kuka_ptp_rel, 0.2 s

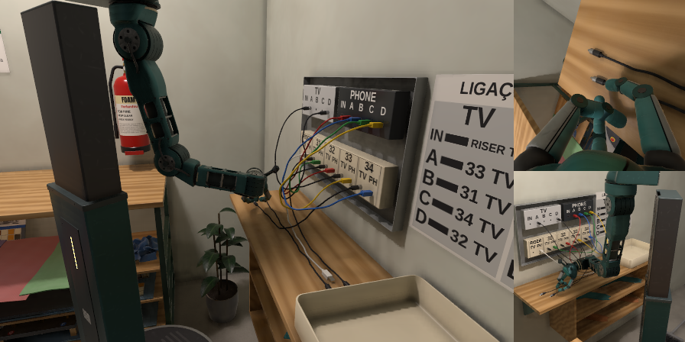R joints 58 6 76 81 -95 76, 420 -154 50, 56 37 -74, -54 -52 -66, 30, tips 0 29 107, 17 10 152, -18 10 152. Torso joints 796. Base. Camera -421 -826 493, 75 60 -30, 63 -78 1

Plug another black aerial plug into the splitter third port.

PTP_REL {A1 0.23, A2 1.74, A3 -4.97, A4 1.46, A5 0.43, A6 0.79}
GRIP(29.8)
